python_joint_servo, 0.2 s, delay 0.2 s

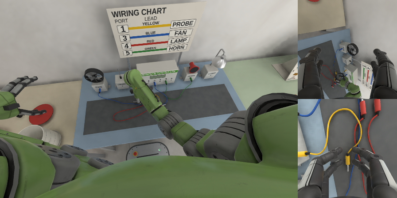R joints -29 3 35 65 119 139 -22, 470 -18 46, -2 -15 -99, -100 8 1, 22, tips 18 -19 147, 18 19 147, -18 19 147, -18 -19 146. L joints 63 -20 72 93 160 157 -108, 396 440 348, 70 -11 -71, 69 -15 71, 126, tips 18 74 147, 18 -74 147, -18 -74 147, -18 74 147. Torso joints 751. Base. Head -9 63. Camera 95 -8 775, 45 -7 -89, -15 -99 0
right.servo_j([-0.505, 0.059, 0.616, 1.132, 2.078, 2.429, -0.385])
right.gripper.move(0.022)
right.move_thumb(0.018, -0.019, 0.147)
right.move_index(0.018, 0.019, 0.147)
right.move_middle(-0.018, 0.019, 0.147)
right.move_ring(-0.018, -0.019, 0.146)
left.servo_j([1.094, -0.356, 1.252, 1.623, 2.800, 2.747, -1.893])
left.gripper.move(0.126)
left.move_thumb(0.018, 0.074, 0.147)
left.move_index(0.018, -0.074, 0.147)
left.move_middle(-0.018, -0.074, 0.147)
left.move_ring(-0.018, 0.074, 0.147)
torso.move(0.751)
base.move(0.000, 0.000, 0.000)
head.move(-0.149, 1.099)

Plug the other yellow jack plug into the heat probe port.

right.servo_j([-0.511, 0.085, 0.555, 1.128, 2.129, 2.359, -0.327])
